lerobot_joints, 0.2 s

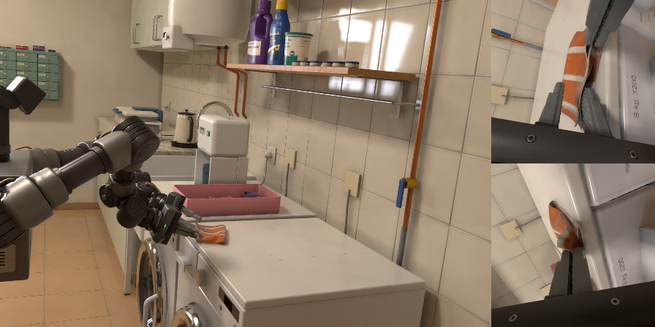R joints 122 -15 -129 114 -79 -45 142, 600 -15 873, 93 5 -36, -36 9 -93, 2. L joints 99 38 -114 115 0 -32 -162, 629 59 882, 70 -65 -30, -31 9 -95, 24. Torso joints 526. Base. Camera 168 -1402 1375, 38 91 -18, 92 -38 8
{"right_j1.pos": 121.6, "right_j2.pos": -15.3, "right_j3.pos": -129.3, "right_j4.pos": 114.0, "right_j5.pos": -78.7, "right_j6.pos": -45.4, "right_j7.pos": 142.2, "right_grip.pos": 2, "left_j1.pos": 98.9, "left_j2.pos": 38.0, "left_j3.pos": -113.8, "left_j4.pos": 115.5, "left_j5.pos": 0.1, "left_j6.pos": -31.7, "left_j7.pos": -162.3, "left_grip.pos": 22, "t1.pos": 526.2, "forward.pos": 0.0, "left.pos": 0.0, "turn_left.pos": 0.0}

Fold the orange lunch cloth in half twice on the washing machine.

{"right_j1.pos": 121.6, "right_j2.pos": -15.3, "right_j3.pos": -129.4, "right_j4.pos": 114.0, "right_j5.pos": -78.8, "right_j6.pos": -45.4, "right_j7.pos": 142.2, "right_grip.pos": 0, "left_j1.pos": 98.5, "left_j2.pos": 38.2, "left_j3.pos": -113.5, "left_j4.pos": 116.8, "left_j5.pos": 0.3, "left_j6.pos": -34.1, "left_j7.pos": -161.5, "left_grip.pos": 25, "t1.pos": 526.1, "forward.pos": -0.1, "left.pos": 0.0, "turn_left.pos": 0.0}
